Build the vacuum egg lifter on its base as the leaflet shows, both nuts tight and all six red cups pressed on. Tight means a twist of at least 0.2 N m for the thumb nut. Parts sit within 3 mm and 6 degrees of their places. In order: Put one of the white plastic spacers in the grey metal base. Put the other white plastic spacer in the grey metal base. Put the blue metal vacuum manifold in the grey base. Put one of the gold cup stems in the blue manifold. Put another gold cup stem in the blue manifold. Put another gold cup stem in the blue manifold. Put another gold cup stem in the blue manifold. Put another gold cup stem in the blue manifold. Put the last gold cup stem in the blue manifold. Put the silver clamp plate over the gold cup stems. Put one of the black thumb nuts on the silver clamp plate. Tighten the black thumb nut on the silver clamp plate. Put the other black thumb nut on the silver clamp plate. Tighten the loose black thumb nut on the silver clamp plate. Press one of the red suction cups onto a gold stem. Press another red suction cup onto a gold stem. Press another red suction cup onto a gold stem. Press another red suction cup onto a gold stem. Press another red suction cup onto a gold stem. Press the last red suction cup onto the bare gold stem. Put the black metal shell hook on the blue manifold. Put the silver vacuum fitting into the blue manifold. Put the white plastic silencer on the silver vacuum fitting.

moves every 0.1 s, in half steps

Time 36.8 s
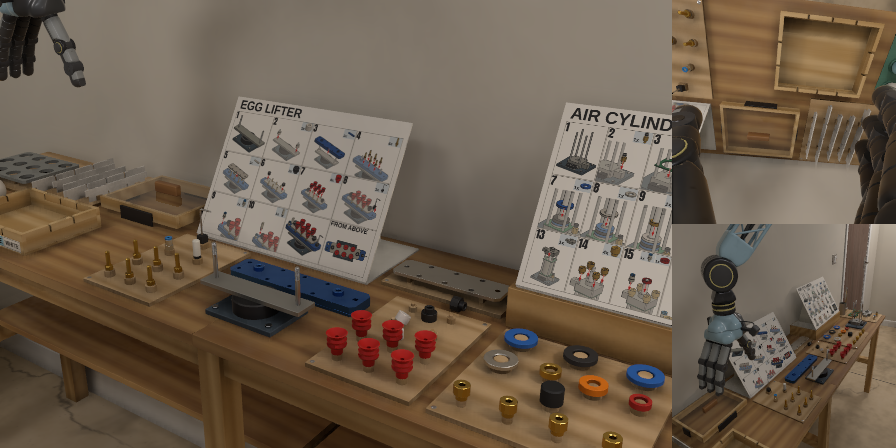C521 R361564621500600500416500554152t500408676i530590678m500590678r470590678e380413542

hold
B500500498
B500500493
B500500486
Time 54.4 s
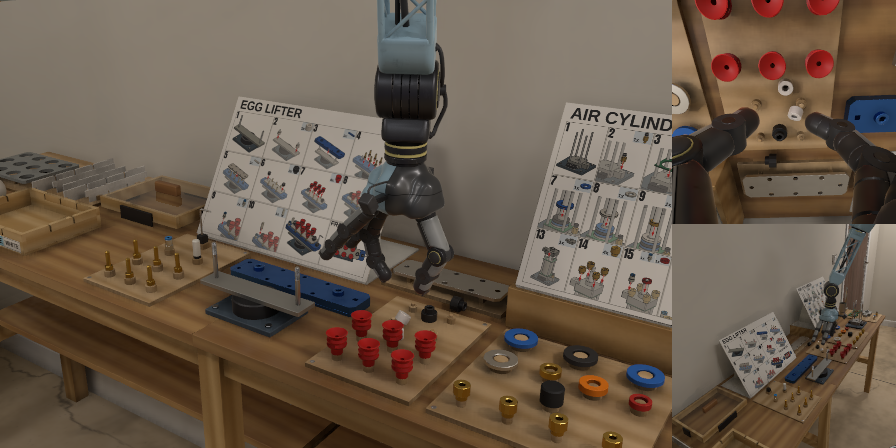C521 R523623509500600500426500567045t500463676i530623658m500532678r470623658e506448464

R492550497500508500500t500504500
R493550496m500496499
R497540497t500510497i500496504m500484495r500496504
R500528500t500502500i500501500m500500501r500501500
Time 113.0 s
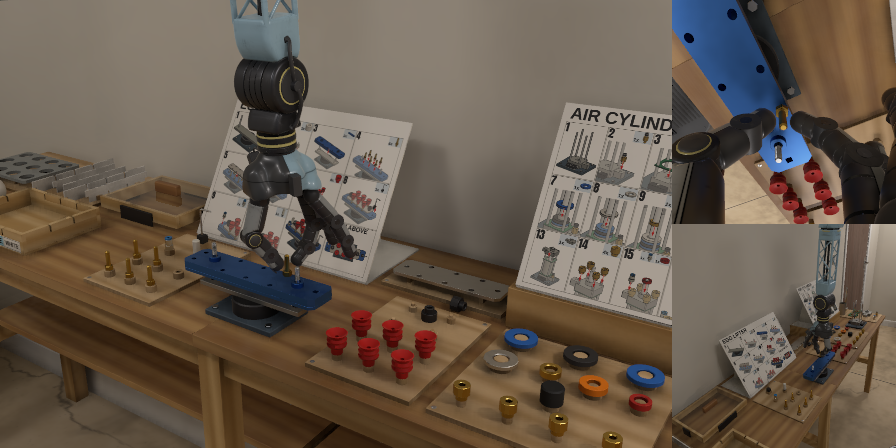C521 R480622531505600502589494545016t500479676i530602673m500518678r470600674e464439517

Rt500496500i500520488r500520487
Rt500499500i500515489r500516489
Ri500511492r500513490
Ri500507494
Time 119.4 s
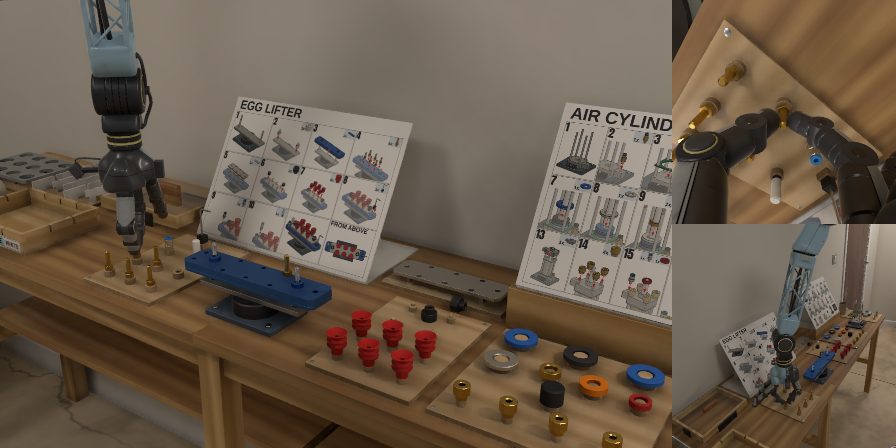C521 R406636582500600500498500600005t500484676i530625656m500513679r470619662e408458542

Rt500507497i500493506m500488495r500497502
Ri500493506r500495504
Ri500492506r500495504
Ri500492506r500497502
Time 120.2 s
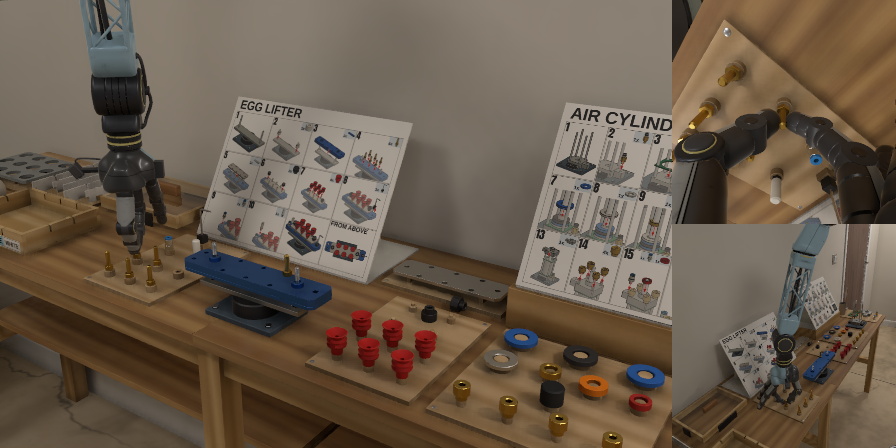C521 R406636581500600500498500600003t500485675i530607670m500511678r470607670e408457542

R501484499i500493504r500494503
R501478499i500494503r500495503
R500470500i500495502r500495502
R500464500
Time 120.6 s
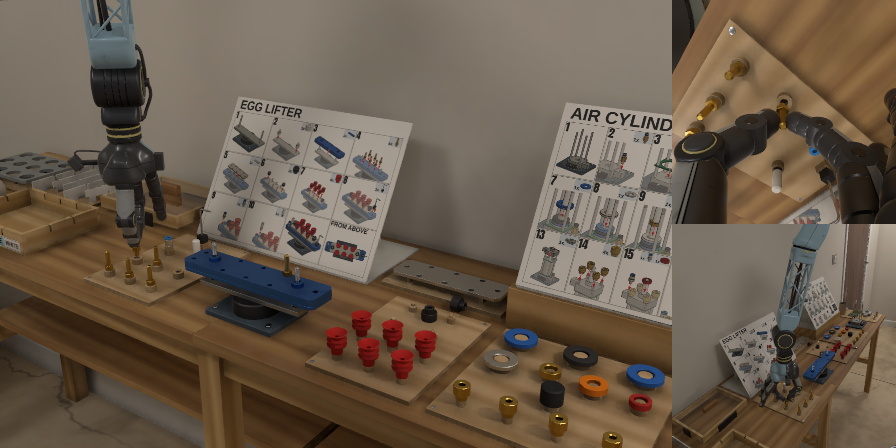C521 R406631581500600500498500600003t500485675i530599675m500511678r470601674e408453542

R504458496i500496502r500497501
R512452489r500495502
R520446481
R528442477
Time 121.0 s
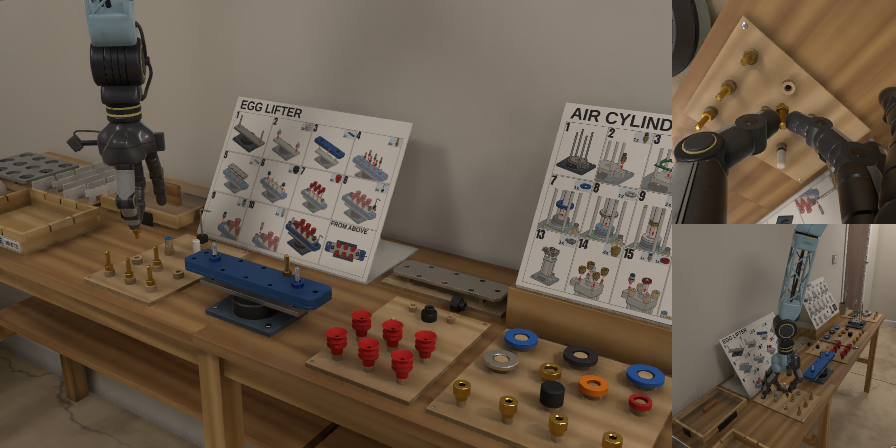C521 R409621579500600500498500600003t500485675i530595676m500511678r470595676e410443540

R532442473
R531442471
R532450470
R539460469
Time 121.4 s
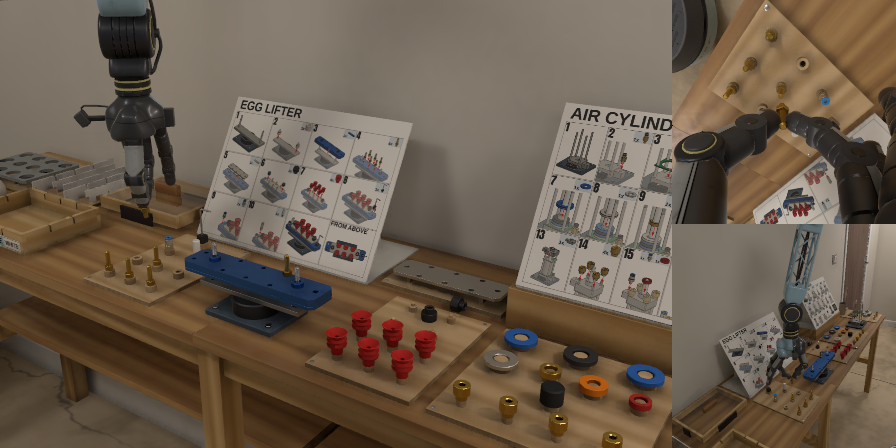C521 R415609573500600501498499600003t500485675i530595676m500511678r470594676e415430536

R545474463
R551488458
R551498452
R553500451
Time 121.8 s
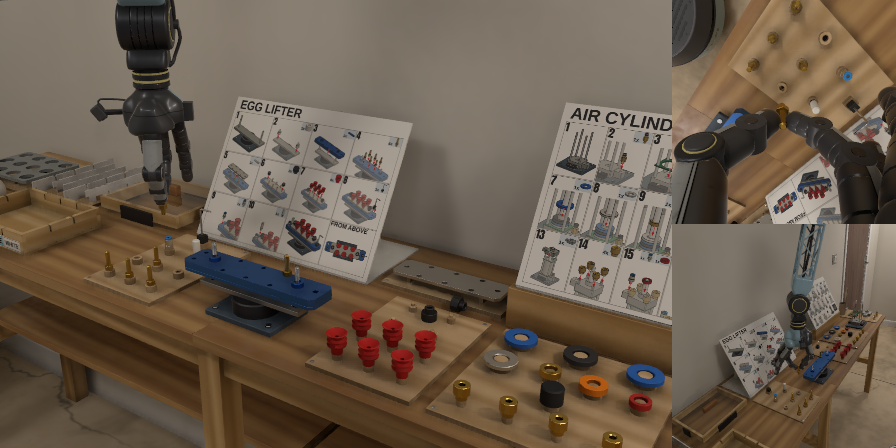C521 R425606565500600500498500600003t500485675i530595676m500511678r470594676e424426532

R553500454
R553500451
R553500451
R551500449
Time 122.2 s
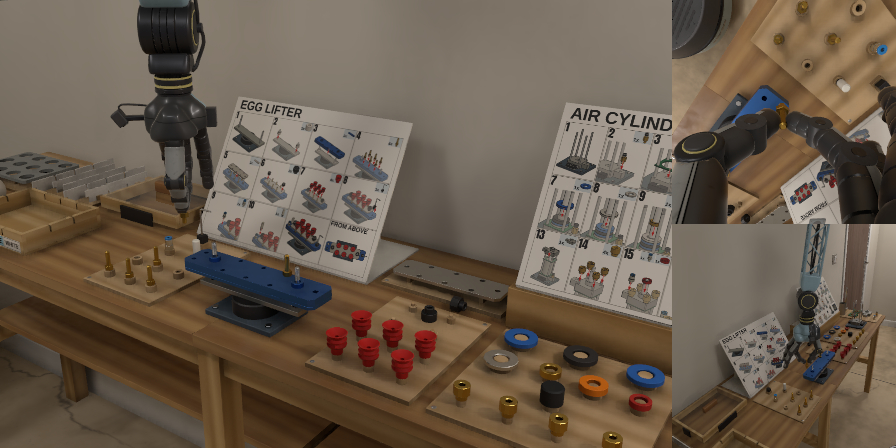C521 R437606554500600500498500600003t500485675i530595676m500511678r470594676e433424528

R553502451
R554504450
R556502451
R554500452
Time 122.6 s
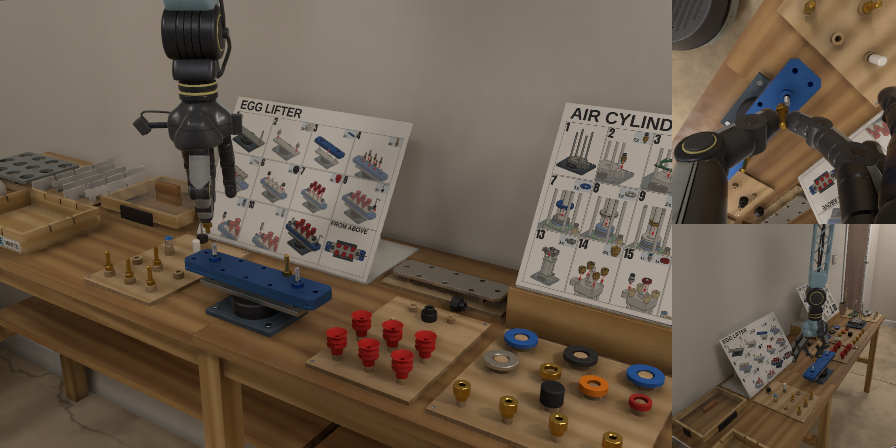C521 R448606544500600500498500600003t500485675i530595676m500511678r470594676e443423524

R553500454
R551502452
R553502454
R552500457
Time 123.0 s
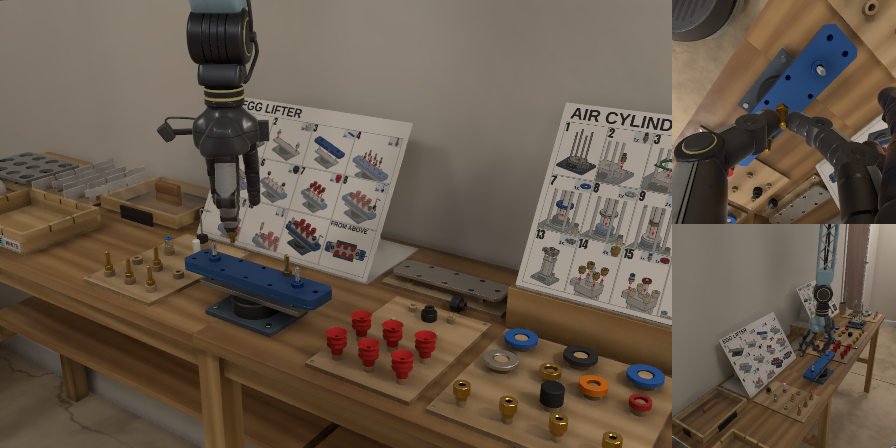C521 R459607534500600500498500600003t500485675i530595676m500511678r470594676e453423518

R553500454
R553502451
R547508456
R535516467
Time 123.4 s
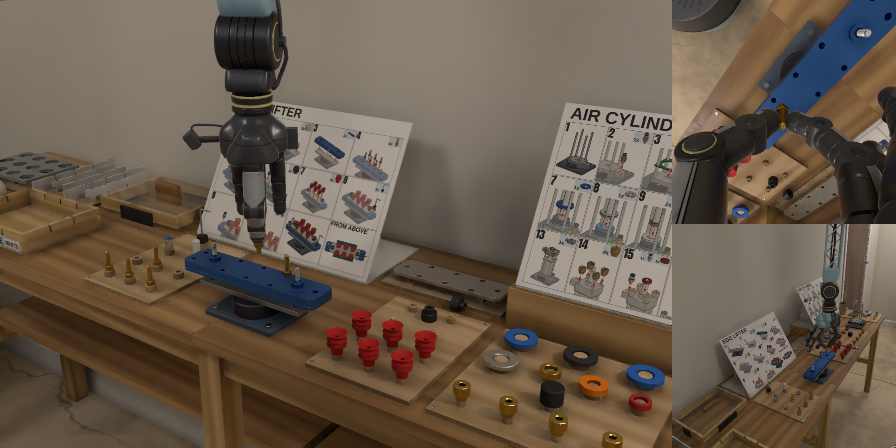C521 R470607524500600500498500600003t500485675i530595676m500511678r470594676e463423511

R520524481
R510532493
R504532499
R501530499
